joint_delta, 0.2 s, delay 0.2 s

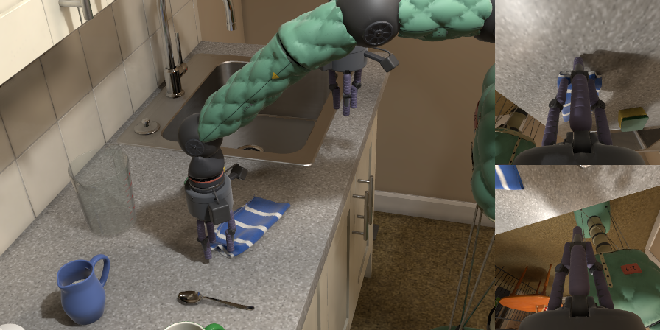R joints -35 38 18 95 -24 43 38, 436 109 184, 0 0 -100, 28 -96 0, 25. L joints 23 57 7 63 -25 47 95, 620 410 27, 0 -1 -100, 98 20 -1, 39. Torso joints 394. Camera 203 1252 831, 31 -77 -56, -94 -32 -8

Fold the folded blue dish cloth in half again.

L503515502488494491504510
